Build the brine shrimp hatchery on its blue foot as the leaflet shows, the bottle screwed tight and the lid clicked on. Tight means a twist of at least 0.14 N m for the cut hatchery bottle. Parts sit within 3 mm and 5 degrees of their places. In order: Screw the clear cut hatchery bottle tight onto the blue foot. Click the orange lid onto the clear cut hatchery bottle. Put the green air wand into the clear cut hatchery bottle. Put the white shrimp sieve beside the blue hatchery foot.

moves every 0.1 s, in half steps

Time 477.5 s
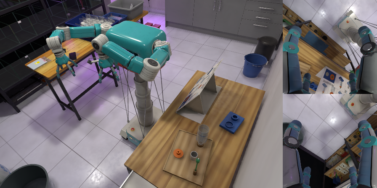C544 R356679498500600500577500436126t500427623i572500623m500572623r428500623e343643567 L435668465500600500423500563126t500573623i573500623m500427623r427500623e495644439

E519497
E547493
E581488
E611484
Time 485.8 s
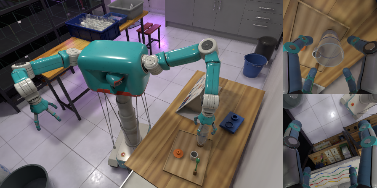C544 R357679399500600500596500471126t500427623i572500623m500572623r428500623e318643457 L565721398500600500570500572087t500551623i550500624m500450624r450500624e574638463

L499546502t500497500
L500538500t500496500
L500526503t500498500i497500500m500503500r503500500
L500512503t500489499i484500497m500516497r516500497
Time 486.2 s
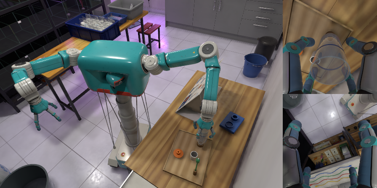C544 R357679399500600500596500472126t500427623i572500623m500572623r428500623e318643457 L564730398500600500570500572080t500548623i545500624m500455624r455500624e574640459

Lt500498500i500500499m500500499r500500499
Li504500500m500496500r496500500
hold
hold
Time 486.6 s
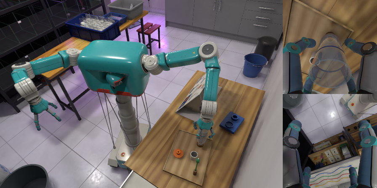C544 R357679399500600500596500471126t500427623i572500623m500572623r428500623e318643457 L564731398500600500570500572076t500545623i544500623m500456623r456500623e574640459

hold
L502494501
L502492501
hold
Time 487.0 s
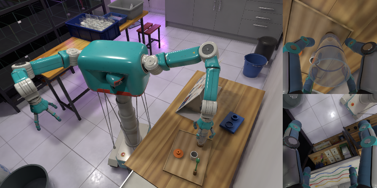C544 R357679399500600500596500471126t500427623i572500623m500572623r428500623e318643457 L565731398500600500570500572078t500546623i546500623m500454623r454500623e574640459

hold
hold
L500498503500498500500t500492500i492500500m500508500r508500500
Lt500488500i488500500m500512500r512500500
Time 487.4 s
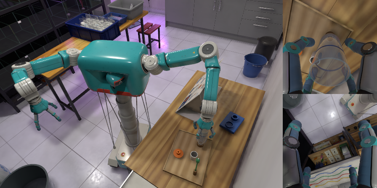C544 R357679399500600500596500471126t500427623i572500623m500572623r428500623e318643457 L564731398500600500570500572076t500544623i545500623m500455623r455500623e574640459

L500496503500498500500t500488500i488500500m500512500r512500500
Lt500495500i495500500m500505500r505500500
L500496500t500492498i489500497m500511497r511500497
Lt500483495i477500492m500524492r524500492
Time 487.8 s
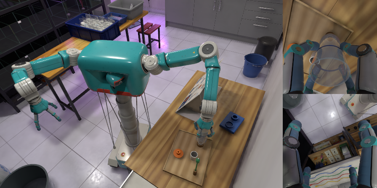C544 R357679399500600500596500471126t500427623i572500623m500572623r428500623e318643457 L564731398500600500569500573055t500534623i534500623m500465623r465500623e574640459

L500494500t500475490i466500484m500535484r535500484
L500474503i468500485m500533485r533500485
L503452503t500478491i470500487m500531487r531500487
L516444511500494500500t500480492i472500488m500529488r529500488
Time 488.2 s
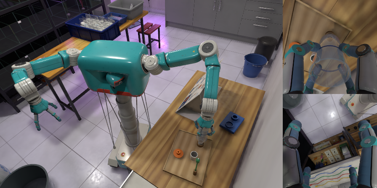C544 R357679399500600500596500471126t500427623i572500623m500572623r428500623e318643457 L565726398500600500569500573052t500532623i532500622m500467623r467500623e574639461

L533446523500486500500i473500489m500528488r528500488
L555454537500476500500t500481493m500528489r527500489
L573462547500468500500i474500490m500527490e499486557
L576470549500466500500t500482493r526500490e498490551
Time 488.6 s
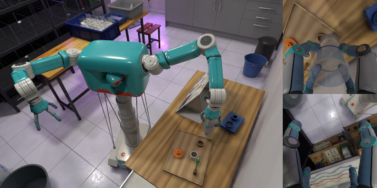C544 R357679399500600500596500471126t500427623i572500623m500572623r428500623e318644457 L576716405500600500556500583052t500532623i532500622m500467623r467500623e574635472

L570476547500466500500i475500490e498490543
L567482544500466500500e497490534
L564486542500464500500m500526490
L563488541501464498500
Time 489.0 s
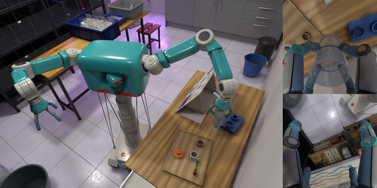C544 R357679399500600500596500471126t500427623i572500623m500572623r428500623e318643457 L590713415500600500532500595052t500532623i532500622m500467623r467500623e573633480

L563488541501466498500
L563490541500466500500
L564490542500466500500
L566492543500466500500
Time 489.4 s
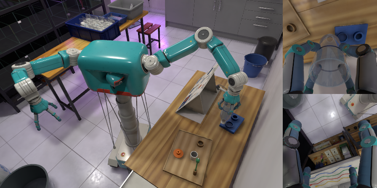C544 R357679399500600500596500471126t500427623i572500623m500572623r428500623e318643457 L604711424500600500506500600052t500532623i532500622m500467623r467500623e572632483

L567494544500466500500e501506508
L570498547501466498500e503510505
L573502550501466498500e504512498
L573508547498470499500
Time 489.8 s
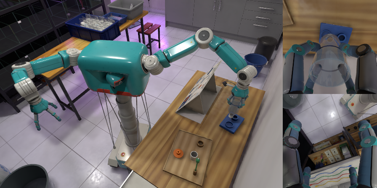C544 R357679399500600500596500471126t500427623i572500623m500572623r428500623e318643457 L619711434500600501480499598052t500532623i532500622m500467623r467500623e573633484

L567516542498476499500
L546524529500482500500
L521528515500490500500
L508516507
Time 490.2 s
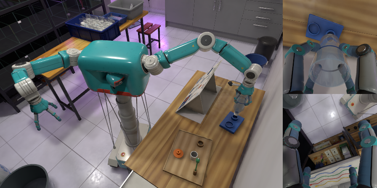C544 R357679399500600500596500471126t500427623i572500623m500572623r428500623e318644457 L629717441500600500467500594052t500532623i532500622m500467623r467500623e575637480

hold
hold
hold
L500498500
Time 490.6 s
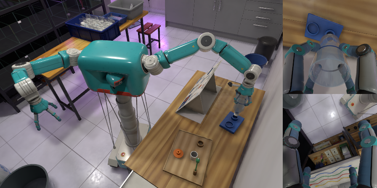C544 R357679399500600500596500471126t500427623i572500623m500572623r428500623e318644457 L629718441500600500467500594052t500532623i532500622m500467623r467500623e575637480

L499502502
L499506502
L499508502
L499508502
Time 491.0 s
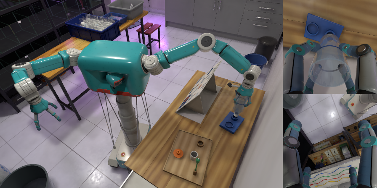C544 R357679399500600500596500471126t500427623i572500623m500572623r428500623e318644457 L629719441500600500467500594052t500532623i532500622m500467623r467500623e575637480

L499508502
L500508500
L502508501
L502506501
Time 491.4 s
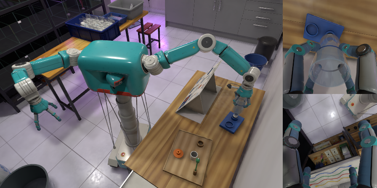C544 R357679399500600500596500471126t500427623i572500623m500572623r428500623e318644457 L629722441500600500467500594052t500532623i532500622m500467623r467500623e575638479

L499506502
L499506502
L500506500
L502506501
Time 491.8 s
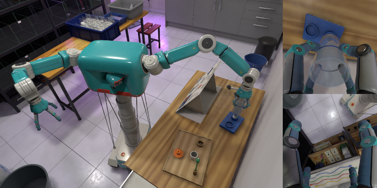C544 R357679399500600500596500471126t500427623i572500623m500572623r428500623e318644457 L629724441500600500467500594052t500532623i532500622m500467623r467500623e575639478

L502506501
L499506502
L499506502
L500498500
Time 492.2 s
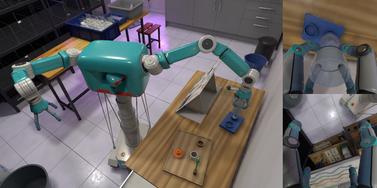C544 R356679399500600500596500471126t500427623i572500623m500572623r428500623e318644457 L629725441500600500467501594052t500532623i532500622m500467623r467500623e576639477

hold
hold
L499498502
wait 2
L499498502500522500500t500481493i474500490m500528489r527500489
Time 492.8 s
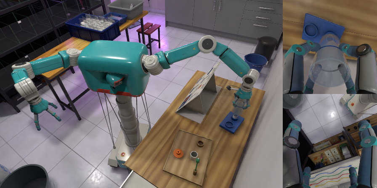C544 R357679399500600500596500471126t500427623i572500623m500572623r428500623e318644457 L629725441500600500467500594052t500532623i532500622m500467623r467500623e576639477

L499498502500548500500
L499500502500574500500
L499500502500596500500e504512511
L499500502500606500500
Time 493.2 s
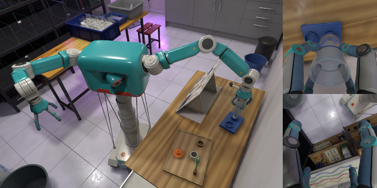C544 R357679399500600500596500471126t500427623i572500623m500572623r428500623e318644457 L629725441500600500518500598052t500532623i532500622m500467623r467500623e576640479

L499500502500608500500
L499500502500608500500e504512511
L499500502500608500500
L499500502500608500500e502514513
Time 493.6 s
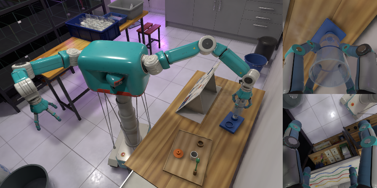C544 R357679399500600500596500471126t500427623i572500623m500572623r428500623e318643457 L629725441500600500583500555052t500532623i532500622m500467623r467500623e577642481

L499498502500608500500
L499498502500610500500
L499500502500608500500e502516513
L499498502500608500500
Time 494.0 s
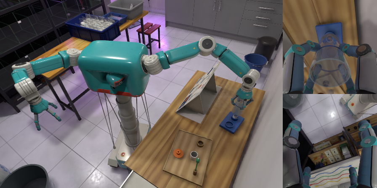C544 R357679399500600500596500471126t500427623i572500623m500572623r428500623e318644457 L629725441500600500598500478052t500532623i532500622m500467623r467500623e577645483

L499498502500608500500
L497498503500608500500e502514513
L497498503500602500500
L499498502500564500500
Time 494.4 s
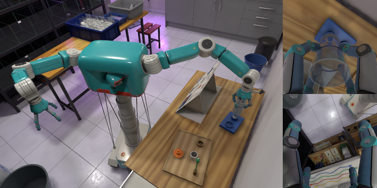C544 R357679399500600500596500471126t500427623i572500623m500572623r428500623e318644457 L629726441500600500553500415052t500532623i533500622m500467623r467500623e577648485

hold
hold
hold
L499498502500500500500
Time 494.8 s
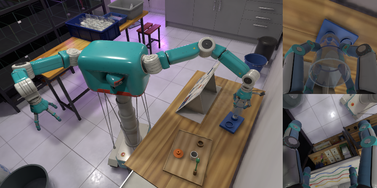C544 R357679399500600500596500471126t500427623i572500623m500572623r428500623e318644457 L629726441500600500544500410052t500532623i533500622m500467623r467500623e577648485

hold
hold
hold
Lt500484494i478500492m500524491r523500491
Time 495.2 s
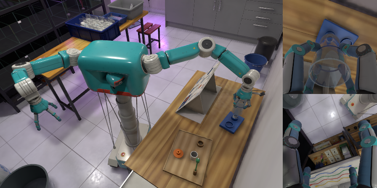C544 R357679399500600500596500471126t500427623i572500623m500572623r428500623e318644457 L629726441500600500544500410052t500532623i533500622m500467623r467500623e577648485

L499498504499498502500t500493498i490500498m500511498r510500498
L499498504499496502500t500501500i501500500m500499500r499500500
L499498504500494500500t500502500i502500500m500498500r498500500
L499498502500484500500t500502500i503500500m500497500r497500500
